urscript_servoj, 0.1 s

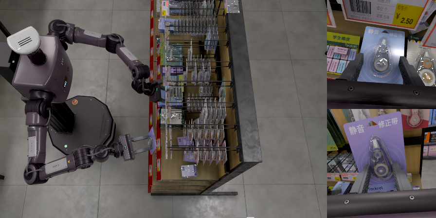R joints 19 77 9 109 -41 -1 94, 614 -358 1216, 92 35 -18, 33 -94 -11, 40. L joints 75 3 -60 66 -78 -66 137, 682 -17 988, 70 10 -71, 15 -99 0, 64. Torso joints 680. Base. Camera 689 -689 2490, -1 37 -93, 100 8 2
servoj([0.3319, 1.3470, 0.1541, 1.9063, -0.7090, -0.0147, 1.6386]) # right
rq_move(163) # right
servoj([1.3072, 0.0489, -1.0435, 1.1432, -1.3622, -1.1498, 2.3869]) # left
rq_move(106) # left
set_torso([0.680])
set_base([0.000, 0.000, 0.0000])

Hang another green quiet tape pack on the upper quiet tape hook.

servoj([0.3299, 1.3465, 0.1563, 1.9065, -0.7090, -0.0148, 1.6379]) # right
rq_move(178) # right
servoj([1.2544, 0.0188, -0.9277, 1.1746, -1.4528, -1.2515, 2.3996]) # left
set_base([0.000, 0.000, 0.0001])
